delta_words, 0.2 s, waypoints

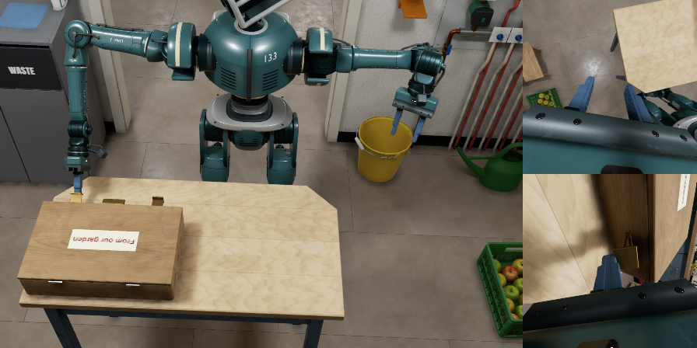R -552 1523 1230, -2 70 -72, -2 -72 -69, 0. L 436 1165 1175, -17 93 -34, -90 0 45, 50. Base. Camera 1586, 2 75 66, 100 -3 0

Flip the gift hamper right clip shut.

R up 5 near 2 tipaway 0 open 1 L right 0 B500500500
